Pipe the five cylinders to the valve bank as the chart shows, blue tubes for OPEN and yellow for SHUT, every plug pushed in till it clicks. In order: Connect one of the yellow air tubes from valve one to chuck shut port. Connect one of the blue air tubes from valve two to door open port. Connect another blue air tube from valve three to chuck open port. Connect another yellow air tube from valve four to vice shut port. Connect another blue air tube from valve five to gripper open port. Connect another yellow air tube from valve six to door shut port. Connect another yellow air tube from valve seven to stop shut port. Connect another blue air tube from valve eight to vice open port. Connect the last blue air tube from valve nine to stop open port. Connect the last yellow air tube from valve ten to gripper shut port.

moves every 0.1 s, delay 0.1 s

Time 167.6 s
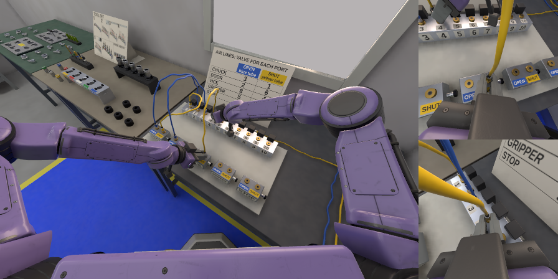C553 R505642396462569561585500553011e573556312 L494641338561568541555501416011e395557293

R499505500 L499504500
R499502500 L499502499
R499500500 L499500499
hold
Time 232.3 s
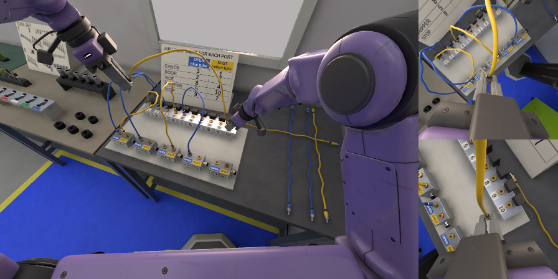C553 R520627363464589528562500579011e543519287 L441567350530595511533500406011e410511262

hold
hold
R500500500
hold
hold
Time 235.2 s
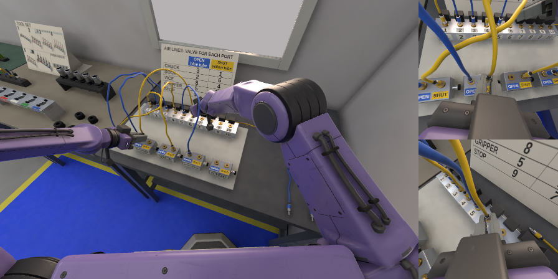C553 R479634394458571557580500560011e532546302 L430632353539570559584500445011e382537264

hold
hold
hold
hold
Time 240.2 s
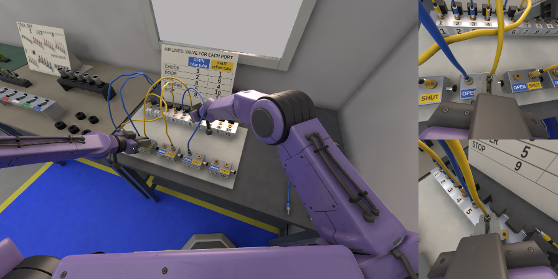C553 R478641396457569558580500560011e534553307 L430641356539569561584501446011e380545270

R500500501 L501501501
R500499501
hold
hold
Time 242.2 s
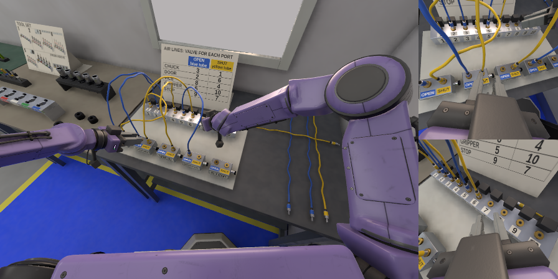C553 R495632376466566566589500546024e564539306 L429623345548569554574500433024e378537252

R530501456482505492500 L517478497502523497500
R530503458480503491500 L518479497502523497500
R529500469483502492500e448461460 L516481498502521497500
R528498477486501493500e494479480 L513483498501518498500
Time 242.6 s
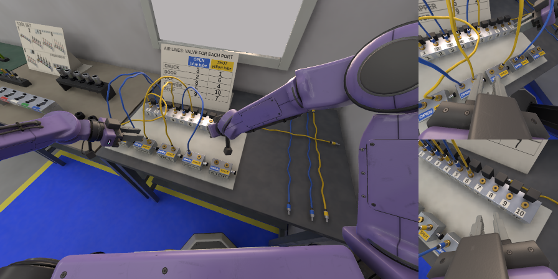C553 R505633362475581553591500542024e558525296 L434616344562566541555500417024e374543250

R527497482488500495500 L511486499501515498500
R528501482488498495500 L512487499501514498500
R535502481486495494500 L515485499501517498500
R543500482484492492500 L517482497501520497500
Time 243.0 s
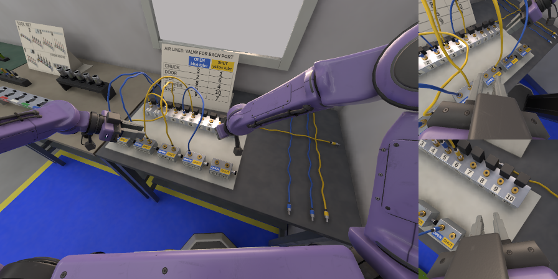C553 R514632356480588542591500542024e562520292 L438611344570564530539500408024e373546253

R551499483482489491500 L516480496501523497500
R557498485481487490500e569527498 L516478495500524497500
R562500490481486489500e557526496 L515479495500524499500
R566501494482486489500e543523495 L512479494500524501500
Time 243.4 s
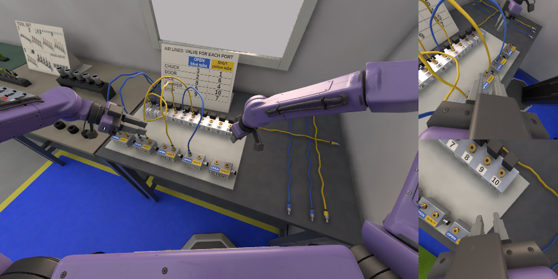C553 R530631350486596523585500553024e585527293 L444605343577562512515500401024e376546259

R568502500483486488500e530520497 L505481493500522505500
R568502504484486487500e520517500 L497483492500521508500
R569502508484486486500e512516504 L490485491501519512500
R571503510485486485500e506515507 L485486491502518515500
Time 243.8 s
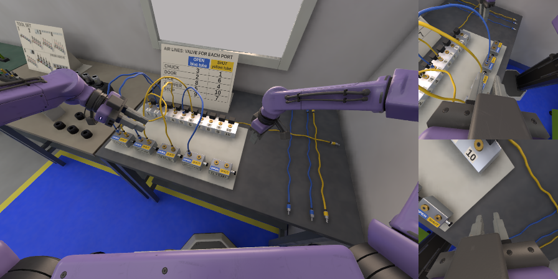C553 R551632350496600504575500566024e597534292 L445599340574567493490500400024e380542266

R574504511485486484500e502514508 L483486491504517517500
R576502511486486484500e500513508 L481485490505516519500
R576502511487485483500e498512509 L479485490506516519500
R576501512488485483500e496513510 L478485490507516519500
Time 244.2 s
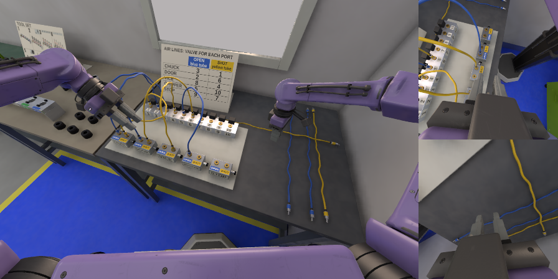C553 R574632353513598488564501577024e599539293 L439594337558580483472501404024e384536267

R575501512489485482500e495513511 L477486490507516519500
R576501513490486481500e495514511 L478486491508516519500
R576499514491486481500e496515511 L478486492509516518500
R576498514491486481500e497516510 L479486492510516518500
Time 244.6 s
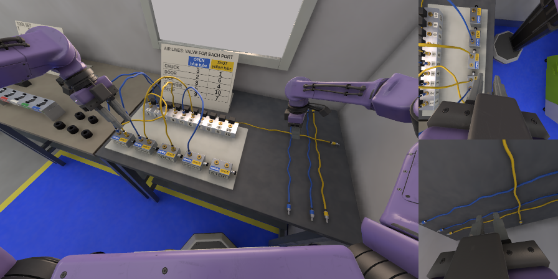C553 R598633357533592480550501587024e599543296 L432590334537591482455501411024e387530265

R575498514492485480500e497517510 L479486492510516517500
R574499514493485480500e498518509 L479486492511516517500
R569503513494486481500e499520509 L482487494510514514500
R562508512495488483500e500522508 L485488495509511511495e494500486
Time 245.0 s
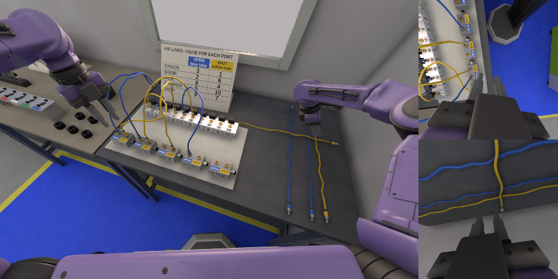C553 R621632362554581479535501594024e598548299 L425585332516598488439501421024e388527260

R551519508497491487500 L490492497506507507500e494502492
R541529506499494490500 L495496498
R530533503500496494500
R521530501
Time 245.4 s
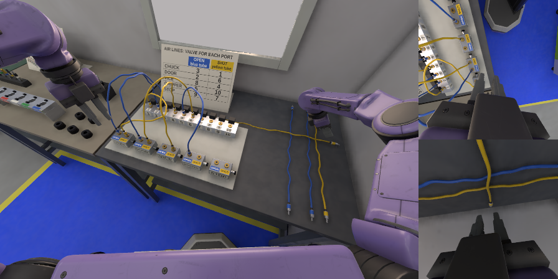C553 R636637364565573481527501596024e598556302 L422583331508600494433501426019e386527256

R513520500
hold
R502503500
hold
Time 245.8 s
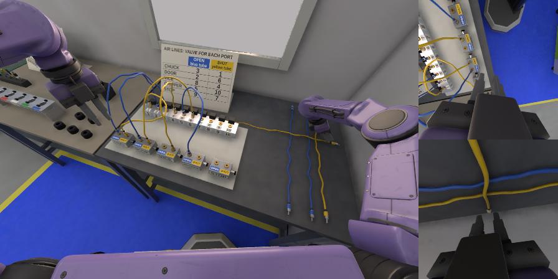C553 R642645364568571482525500597024e598562303 L422583330507600494433501426019e386527256

hold
hold
R505503499500501500500
R510506497500502500500
R518511494500503500500
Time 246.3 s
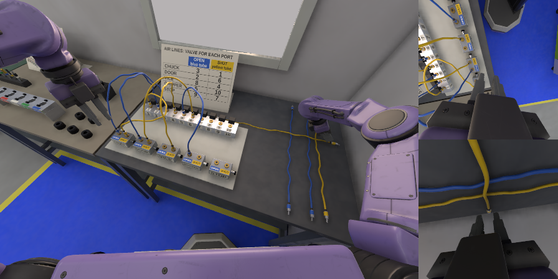C553 R642646364568571482525500597024e598562303 L422583330508600494433501426019e386527256

R523513493500503500500
R524515493500503500500
R521514494
R516512496
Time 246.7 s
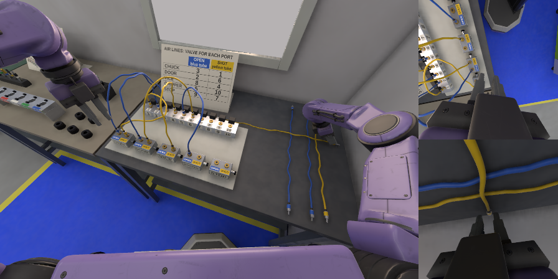C553 R648649363567571480528500596024e599566303 L422583330508600494433501426019e386527256

R511509497
R506506499
R502504499
R500503500
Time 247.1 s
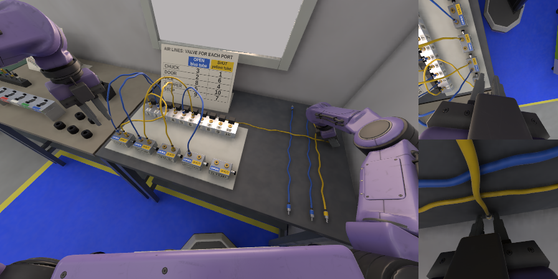C553 R653653361567571479529500596024e600570303 L422583330508600494433501426019e386527256

hold
hold
R500501500500500500476
hold
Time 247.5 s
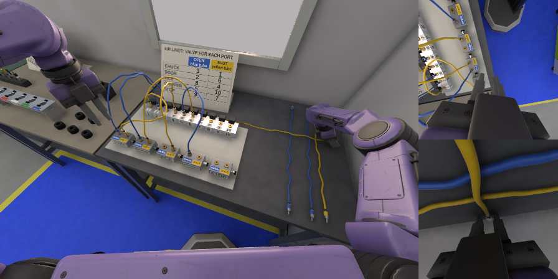C553 R653653362567571479529500596024e599570304 L422583330508600494433501426019e386527256

hold
R500501500
R500500500
R500494500
R501485500
R502471497500499498500e510477492
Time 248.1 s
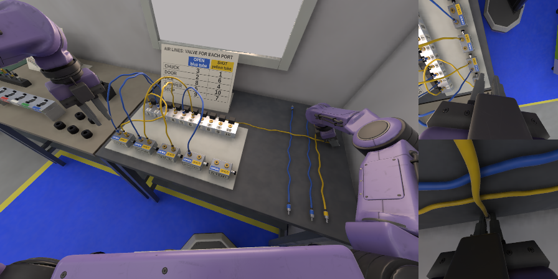C553 R653653361567571479529500596011e599570303 L422583330508600494433501426019e386527256

R502460493499498496500e512467487
R502451486498495493500e515457482
R502446480497493490500e514452478
R500445475497492488500e513450473
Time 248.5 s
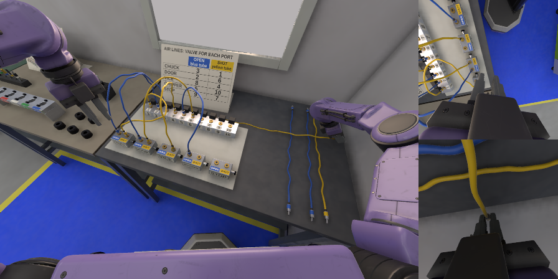C553 R653644360569569481528499596011e603561300 L422583330508600494433501426019e386527256

R497447471497492487500e511452470
R493451466497492488500
R490455462497492489500
R488460459498492490500
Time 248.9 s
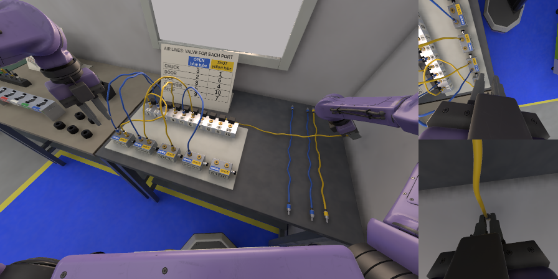C553 R653625351580558487517499599011e607544290 L422583330508600494433501426019e386527256

R486464458498492491500e505463462
R487471463499493493500
R489478470499495495500
R493487481
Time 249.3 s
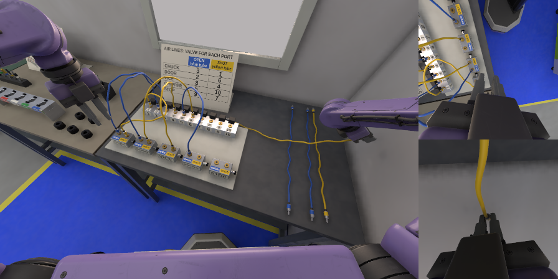C553 R649613339587550495507499600011e610532278 L422583330508600494433501426019e386527256

R497493491499499498500
hold
hold
hold
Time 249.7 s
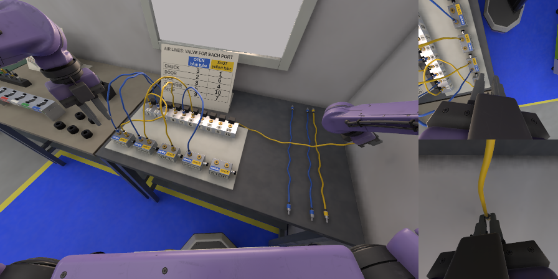C553 R647609334588547496504499600011e609528274 L422583330508600494433501426019e386527256

hold
R499500500
R498500502 B500500499
B500500498
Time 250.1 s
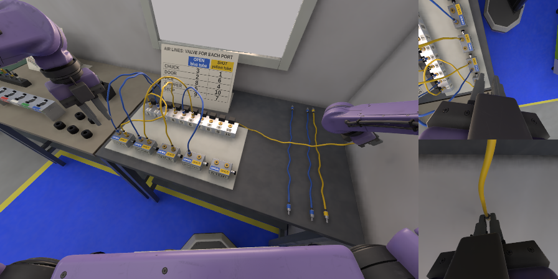C553 R647609334588547496504499600011e609528275 L422583330508600494433501426019e386527256

L502500501500501500500 B500500496
R498500502500499500500 L503500502 B500500494
R498500503 L504500502 B500500493
R496500505 L504500502500501500500 B500500492
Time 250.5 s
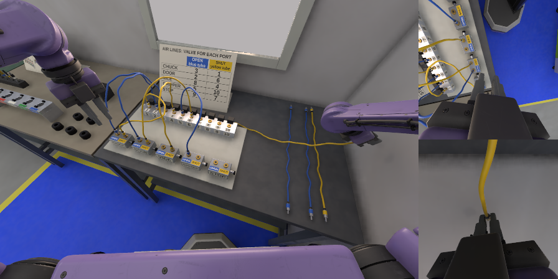C553 R646609335588547497504499600011e609528275 L423583331508600494432501426019e386527256

R495500507500499500500 L503500502 B500500490
R493499509500498500500 L503500503500501500500 B500500489
R492500510 L503500503 B500500488
R490500512500497500500e497502507 L503499502500501500500 B500500487
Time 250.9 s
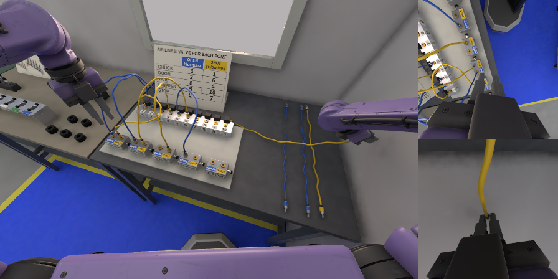C553 R644609337588547498502500600011e607528277 L424583332507600494432501427019e387526257

R489500514500497500500e497503508 L503499501 B500500485
R487500515500496500500 L503500501500501500500 B500500484
R486499517500496500500 L503500502 B500500483
R484500518500496500500 L502500502500501500500 B500500483
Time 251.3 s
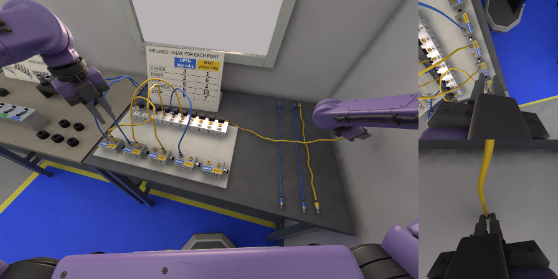C553 R641610342588547501499500600011e606529280 L425583332507600494431501427019e387526258

R483500519500496500500 L502500502 B500500482
R481500520500496500500 L502500501 B500500480
R481499521500495500500 L503500501 B500500479
R479500521500495501500e491504512 L503500501500501500500 B500500478
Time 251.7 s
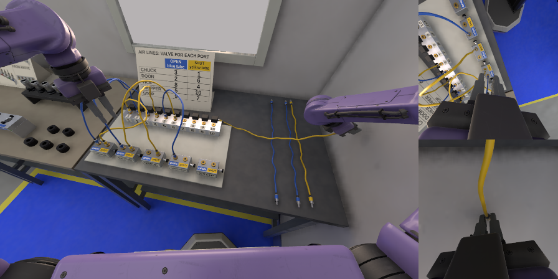C553 R635609348588547505495500600011e602529284 L426583333507600494431501428019e388526258

R478500522500495501500e490505513 L503500501 B500500478
R476500523500495500500e489505513 L502500501 B500500477
R475500524501494500500 B500500477
R474500525501494500500 L501500501 B500500476
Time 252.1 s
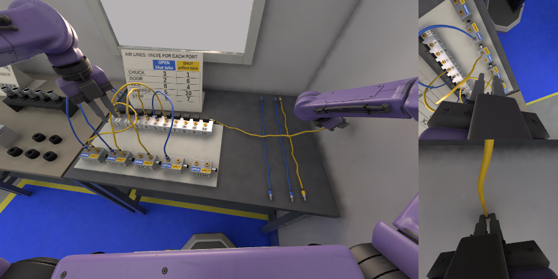C553 R628609355588547509489500599011e599530288 L427583333507600494430500429019e388526259

R472500525500494500500 L501500501 B500500475
R471500525500494500500 L502499501 B500500475
R470500524500494500500 L502500501500501500500 B500500474
R469500525500493500500e485506513 L501500501 B500500474
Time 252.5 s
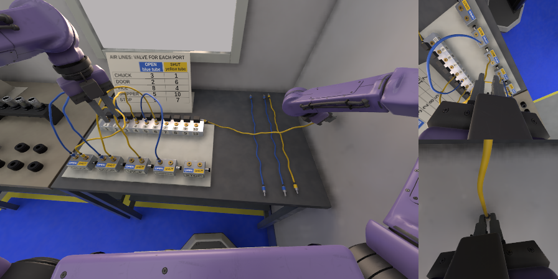C553 R619609363587547515483500599011e593532293 L427582333507600494430500429019e389525259

R468500524500493500500e485507513 L501500501 B500500474
R467500525500493500500e485507513 B500500474
R467500524500493500500 B500500473
R466500524500493501500 L501500500 B500500473
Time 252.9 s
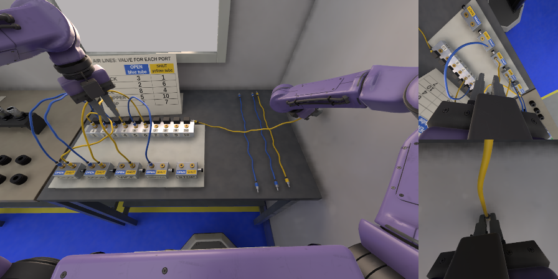C553 R608609371586547521476500597011e587534298 L427582334507600493429500429019e389525260

R465500523500493501500 B500500474
R465500523500493500500 B500500474
R464500522501493500500e480509512 B500500474
R464500521500493500500e481509511 B500500474
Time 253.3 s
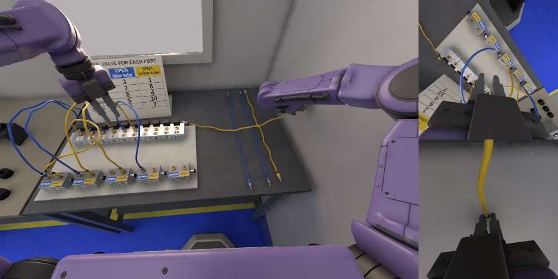C553 R598609378584547527469500595011e582536301 L428583334507600493429500429019e390525261

R464500520500493500500e482509510 B500500474
R464500519500494500500e480509509 B500500475
R464500519500494500500e480510509 L499500499 B500500475
R464500518500494500500 B500500476
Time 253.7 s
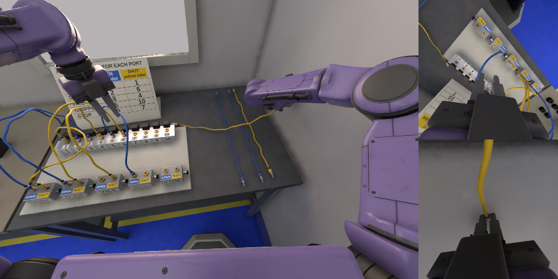C553 R585610385582547534462500592011e575539305 L428583334507600493429500429019e389525260

R464499517500493500500 L498500499 B500500476
R464500516501493500500 L498500499500499500500 B500500477
R464500515501493500500 B500500478
R465500514500494500500 L498499498 B500500479
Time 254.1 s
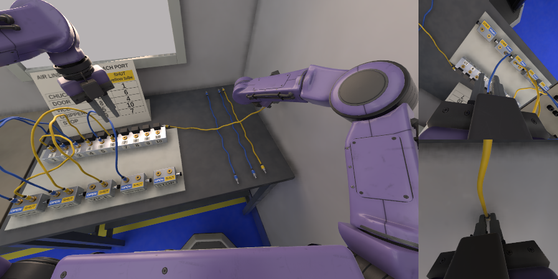C553 R575609390579547539456500590011e568541307 L427583334507600493429500429019e389525260

R465499513500494500500e483510505 B500500480
R467500512500494501500 L498500498 B500500480
R469500511500494501500 L498500499 B500500481
R470500511500495500500 L498500498500499500500 B500500482
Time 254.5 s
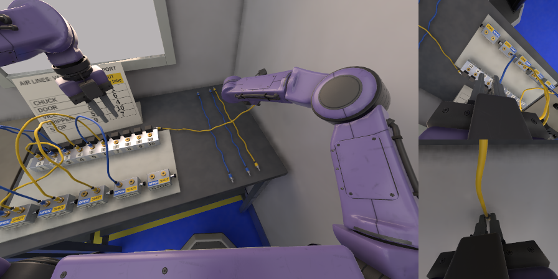C553 R562609395576547544450500586011e562545309 L427583333507600493430500429019e389525259

R471500510500495500500 L497500498 B500500484
R471499509500495500500 L497500498 B500500485
R472500508501495500500 L497500498 B500500486
R475499507501496500500 L497500498 B500500487
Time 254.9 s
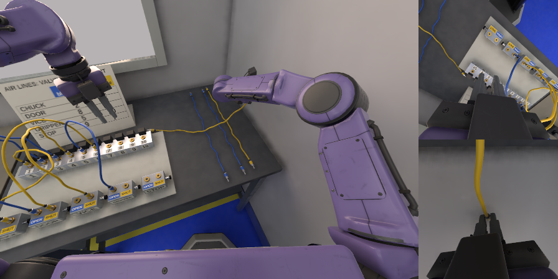C553 R553609398573547548445500584011e556548309 L426583333507600494431501428019e388526259

R477500506500496500500 L498500498500499500500 B500500488
R479500505500496500500e489508502 L498500498 B500500490
R480500504e492508501 L498500498 B500500491
R482500504500497500500 L497499497500499500500 B500500492
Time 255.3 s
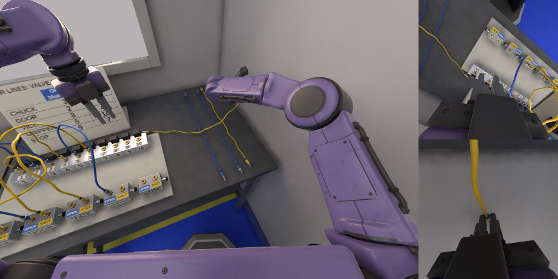C553 R545610400571547552441500581011e551550310 L425583332507600494431501427019e388526258

R485499503 L497499497 B500500493
R487500503500497500500 L497500498 B500500495
R488500502 L497500498500499500500 B500500497
R490500502 L496500498 B500500498
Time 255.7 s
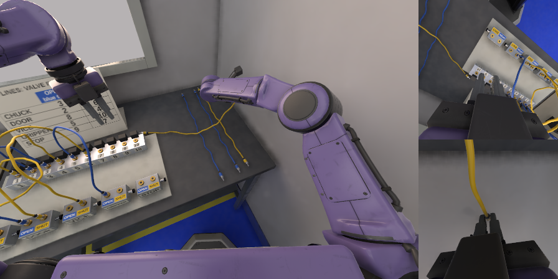C553 R540610401570547554439500579011e549552310 L424583331507600494432501427019e387526257

R492500502500499500500 L496500497
R494500501
R496500501500499500500 L498500498500499500500
R497500500
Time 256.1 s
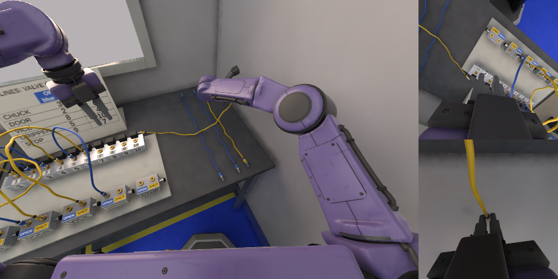C553 R538610402569547555438500579011e547553310 L423583331508600494432501426019e386527257

L499499499
R499500500
hold
hold
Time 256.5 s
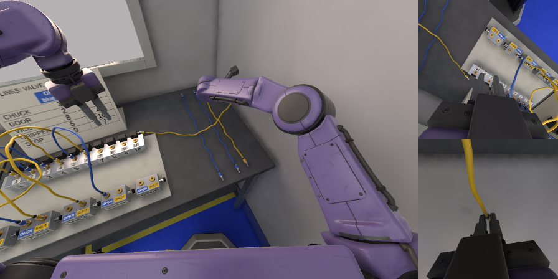C553 R537610402569547555438500578011e547554310 L422583330508600494433501426019e386527256

hold
R503491495500502500500 L504506504502499502505
R506482490499504501500 L509513510504498505500
R511467483499508502500 L517524518508497510500
R515457477498511503500 L524532524511496513500
